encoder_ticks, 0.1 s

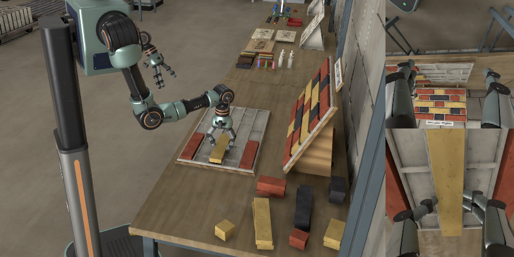R joints 10 -4 89 -4 -99 41, 473 -217 907, 0 -1 -100, 76 -65 0, 44, tips 0 -30 145, 12 30 146, -12 31 146. L joints -16 47 123 59 -69 -116, 422 271 1033, 35 -40 -85, 74 67 0, 126, tips 0 75 145, 12 -74 147, -12 -74 147. Torso joints 880. Base. Camera -251 -1508 1791, 37 80 -48, 91 -41 0
2162,2008,3066,2004,917,2509,44,0,-30,145,12,30,146,-12,31,146,1869,2580,3452,2715,1268,731,126,0,75,145,12,-74,147,-12,-74,147,880,0,0,2048

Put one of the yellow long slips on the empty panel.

2162,2007,3066,2003,917,2509,29,0,-2,135,12,7,139,-12,7,139,1869,2580,3452,2715,1269,731,126,0,75,145,12,-74,147,-12,-74,147,881,0,0,2048
